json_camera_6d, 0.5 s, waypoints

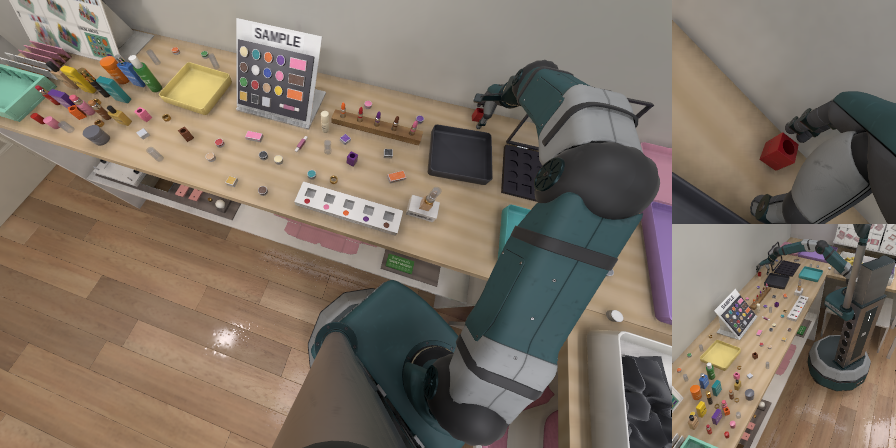R 447 -326 731, 5 38 92, 28 -89 35, 75, tips 16 21 124, 22 109 123, 4 113 124. Base. Head 52 69. Camera 606, 0 -36 -93
{"arm": {"position": [0.447, -0.326, 0.731], "rotation": [-0.958, -0.242, 0.154, 0.282, -0.893, 0.350], "gripper": 0.075, "thumb": [0.016, 0.021, 0.124], "index": [0.022, 0.109, 0.123], "middle": [0.004, 0.113, 0.124]}, "base": [0.000, 0.000, 0.000], "head": [0.900, 1.200]}

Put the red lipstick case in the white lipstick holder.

{"arm": {"position": [0.447, -0.323, 0.742], "rotation": [-0.958, -0.242, 0.153, 0.281, -0.894, 0.350], "gripper": 0.076, "thumb": [0.016, 0.021, 0.124], "index": [0.022, 0.112, 0.122], "middle": [0.004, 0.113, 0.124]}, "base": [0.000, 0.000, 0.000], "head": [0.900, 1.200]}
